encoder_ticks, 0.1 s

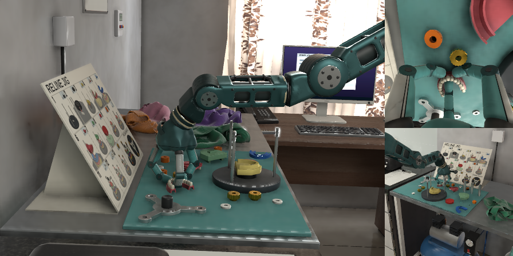R joints 13 51 37 -19 -52 -149, 669 -169 7, 0 0 -100, -79 61 0, 16, tips 0 -16 135, 14 8 136, -15 8 137. Torso joints 726. Base. Camera 984 862 400, -32 -92 -23, -95 32 3
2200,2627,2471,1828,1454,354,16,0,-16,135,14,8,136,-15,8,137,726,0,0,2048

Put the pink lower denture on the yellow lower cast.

2191,2608,2538,1808,1393,389,1,0,-15,135,10,6,134,-10,5,133,726,0,0,2048
